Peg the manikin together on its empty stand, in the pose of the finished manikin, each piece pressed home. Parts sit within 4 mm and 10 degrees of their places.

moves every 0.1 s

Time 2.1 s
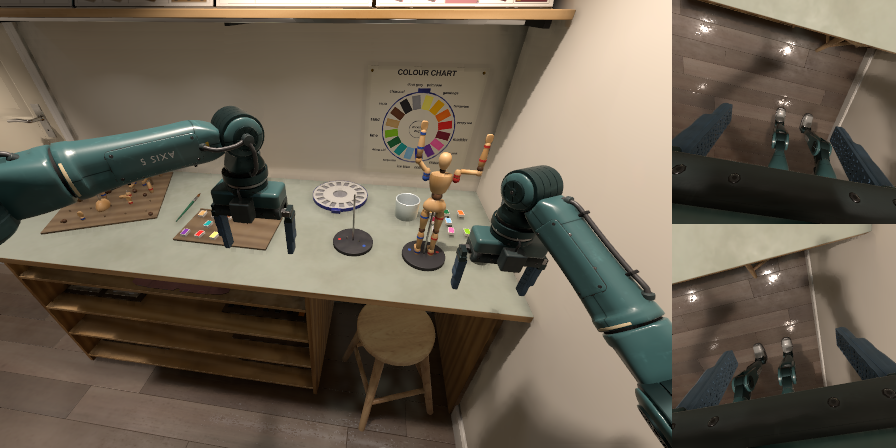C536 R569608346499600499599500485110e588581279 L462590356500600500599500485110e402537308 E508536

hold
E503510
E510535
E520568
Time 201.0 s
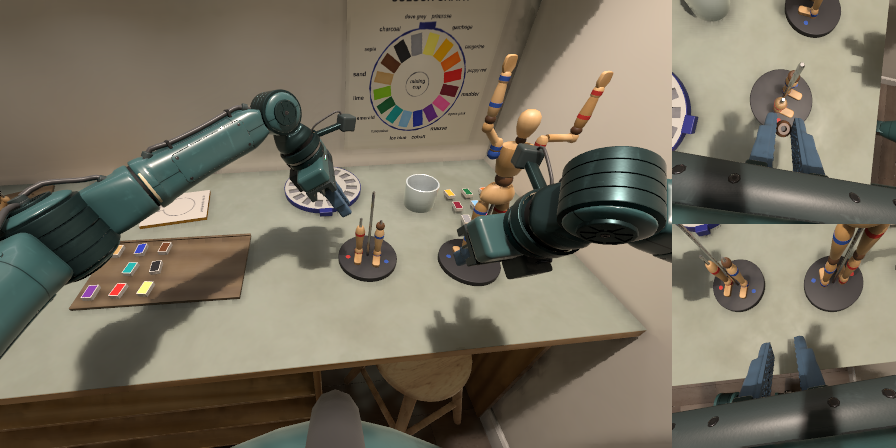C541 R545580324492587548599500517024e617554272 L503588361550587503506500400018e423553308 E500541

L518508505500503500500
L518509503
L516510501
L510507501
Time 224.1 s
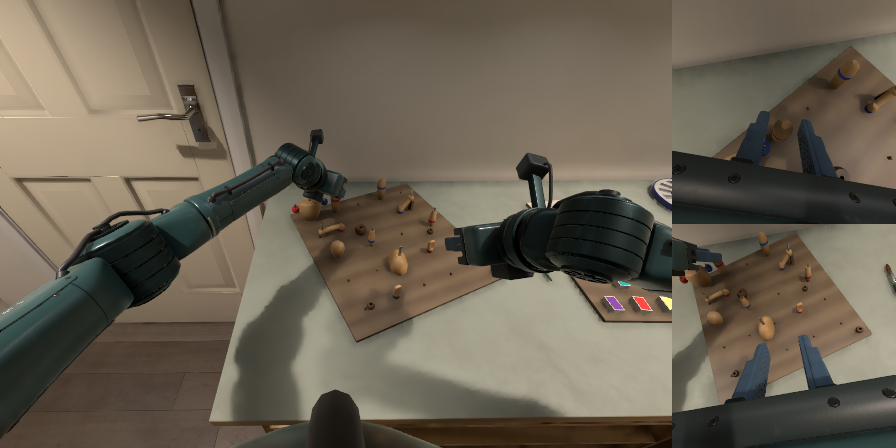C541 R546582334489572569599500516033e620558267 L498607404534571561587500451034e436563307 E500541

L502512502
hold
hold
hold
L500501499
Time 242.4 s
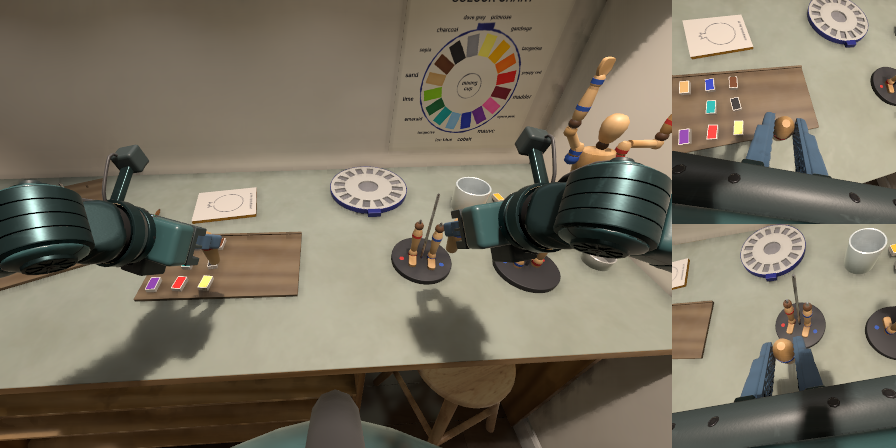C541 R542574334485572568598500521021e617555271 L448578333524571566594500466022e366551263 E500541

B499480499
B499481499
B499483500
B499484500
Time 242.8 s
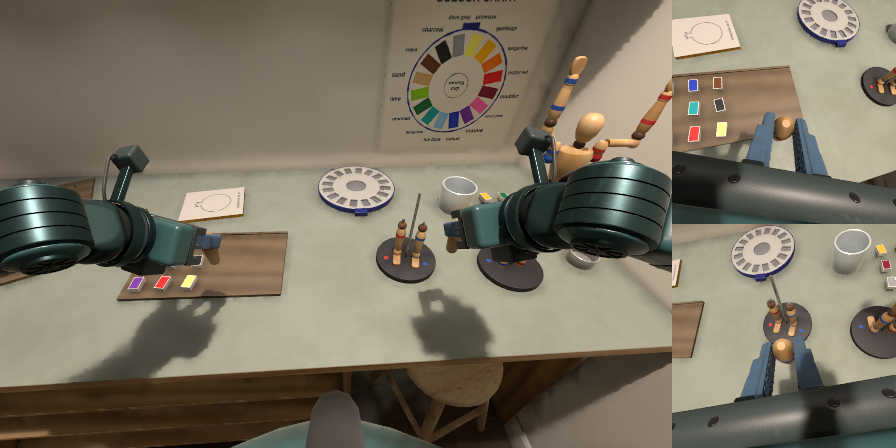C541 R542574334485572568598500521021e617555271 L448578333524571567594500466022e367551263 E500541

B499486500
B499487499
B499489499
B499491499
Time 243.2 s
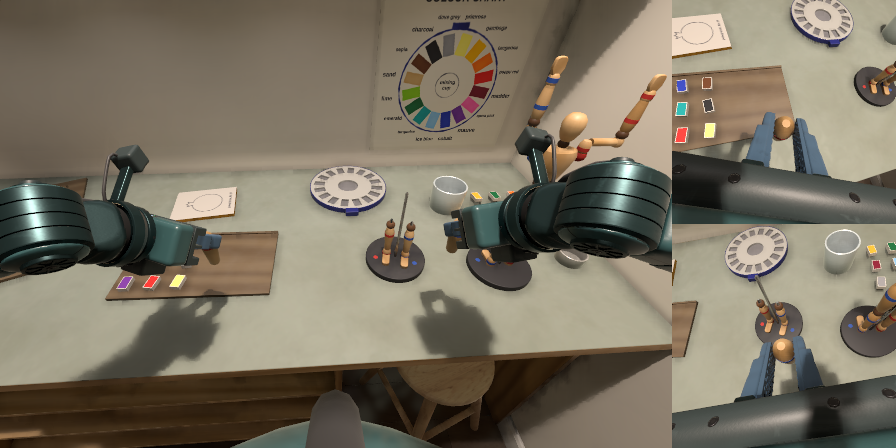C541 R542574334485572568598500521021e617555271 L448578333524571567594500466022e367551263 E500541

B500492500
B500494500
B500495500
hold
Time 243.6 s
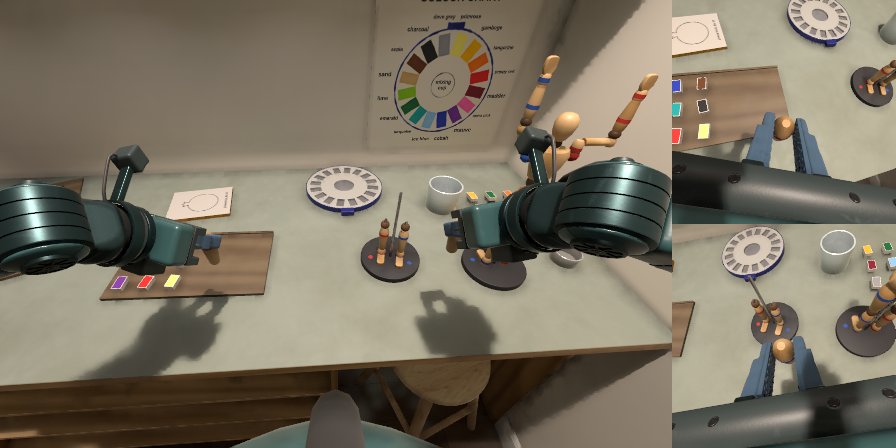C541 R542574334485572568598500521021e618555271 L448578333524571567594500466022e367551263 E500541

hold
hold
R499500503500498500500
R498501507500495500500
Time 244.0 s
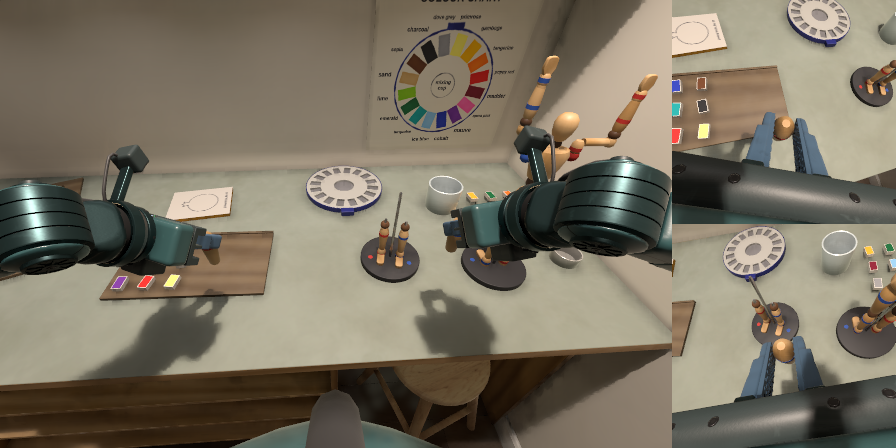C541 R542574334484572568597500523021e618555271 L448578333524571567594500466022e367551263 E500541

R498502509500494500500
R498502509500494500500
R498502509500493500500
R498502510500492500500
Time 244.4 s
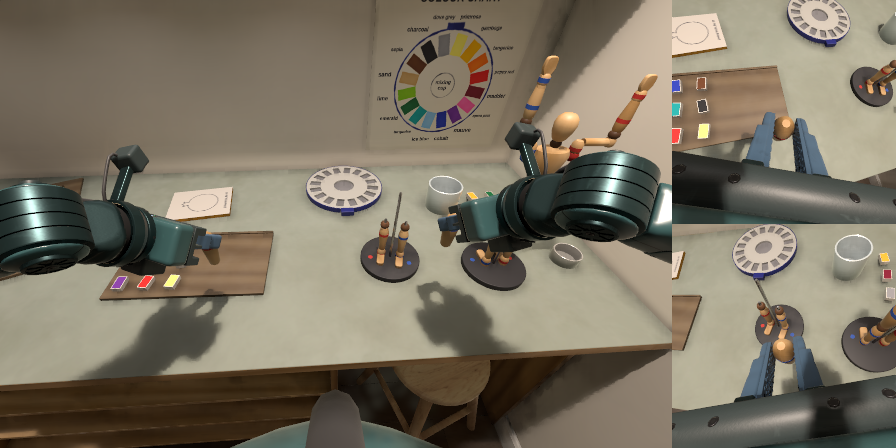C541 R541575338477572566595500532021e619555270 L448578333524571567594500466022e367551263 E500541

R498502511500491500500
R497502512500491500500
R497502513501491500500
R497503514501490500500
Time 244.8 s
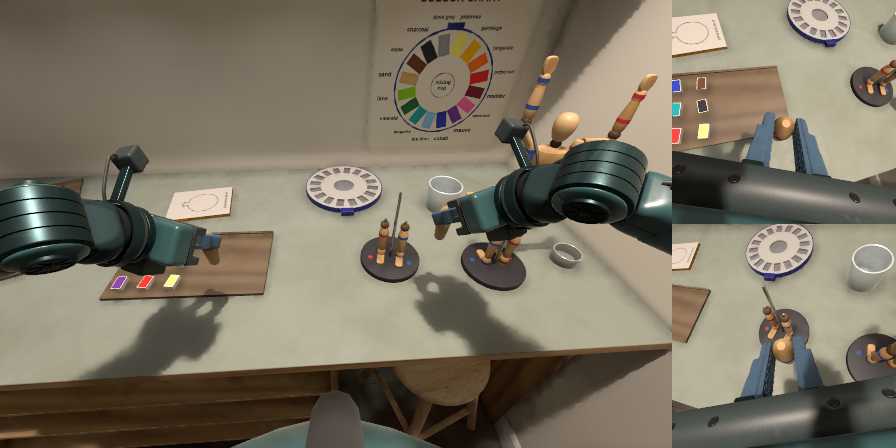C541 R540576344469572562589500545021e619556270 L448578333524571567594500466022e367551263 E500541

R497504514500490500500
R496504514500490500500
R496503514500490500500
R496503514500489500500
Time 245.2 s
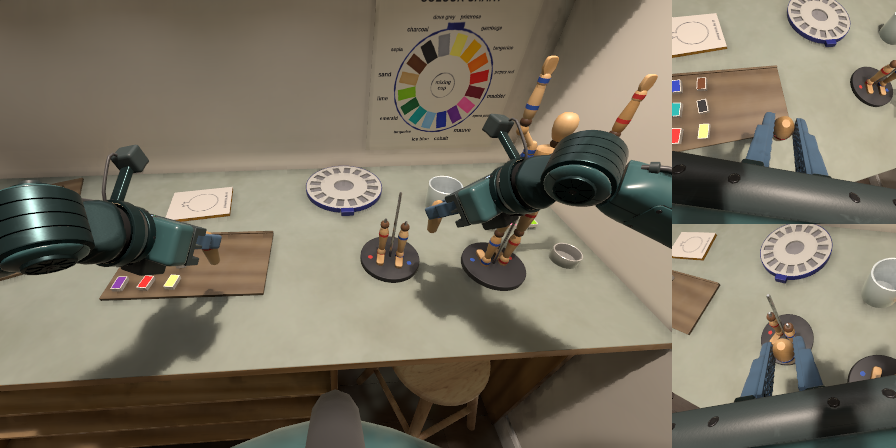C541 R538577350460572557582500558021e617556271 L448578333524571567594500466022e367551263 E500541

R496503513500490500500
R496503513500491500500
R495503514500492500500
R493505515500493500500
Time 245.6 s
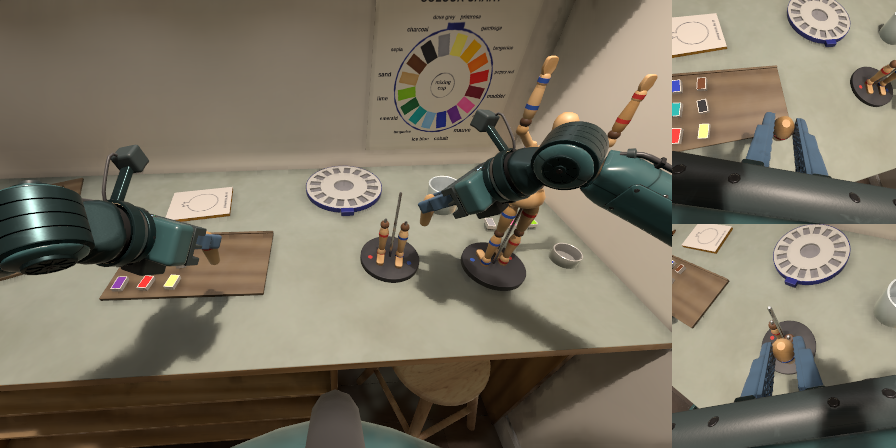C541 R536579356453572551573500568021e615557275 L448578333524571567594500466022e367551263 E500541

R492507514500495500500
R491507513
R490506512
R489505510
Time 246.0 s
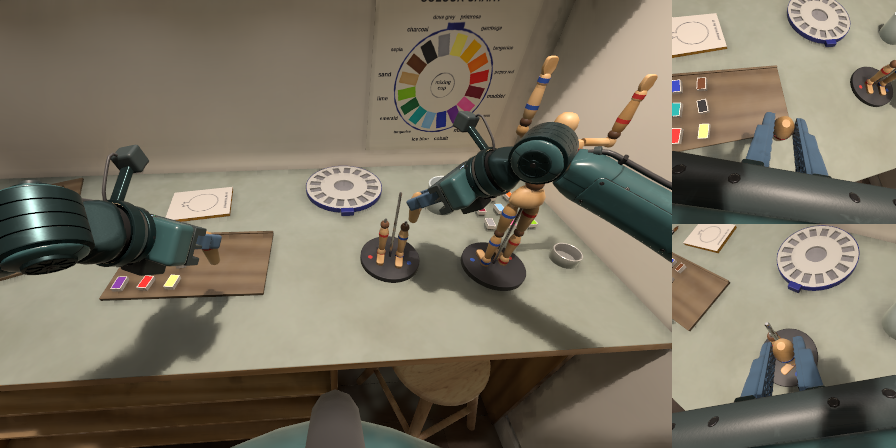C541 R533582360451572549571500570021e611560280 L448578333524571567594500466022e367551263 E500541

R492503506
hold
hold
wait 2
R499501500
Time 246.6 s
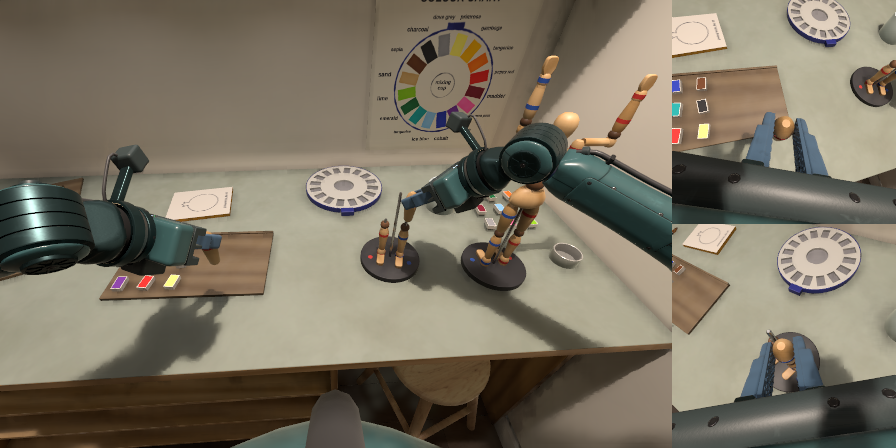C541 R531582362451572549571500570021e609560281 L448578333524571566594500466022e367551263 E500541

hold
R499502500
R500502501
hold
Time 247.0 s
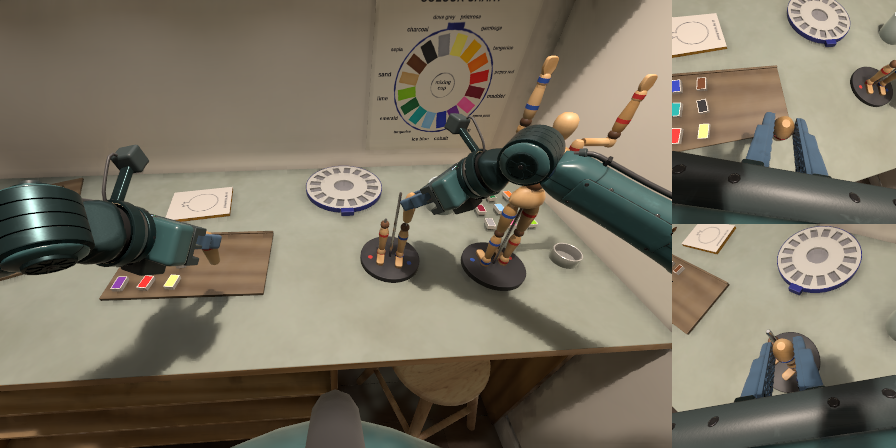C541 R530583362451572549571500570021e609561281 L448578333524571566594500466022e367551263 E500541

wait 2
R499500499
R499501500
R499502500
R500503501
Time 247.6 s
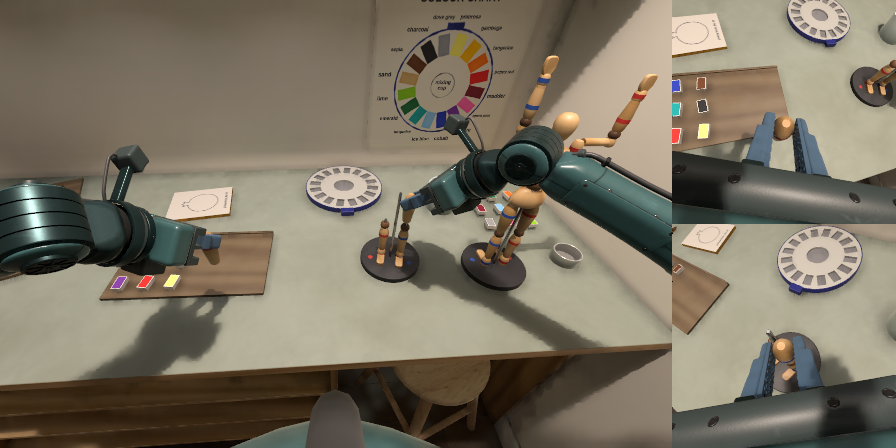C541 R530583362451572549571500570021e609561282 L448578333524571567594500466022e367551263 E500541

R500503500
R499503500
R499503500
R499503500
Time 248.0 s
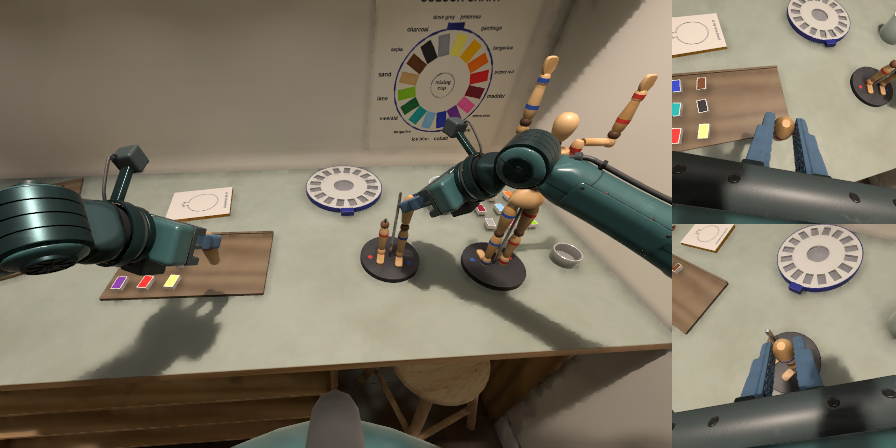C541 R530585362451572549571500570021e608561282 L448578333524571567594500466022e367551263 E500541

R499503500
R500503500
R500503500
R500504500
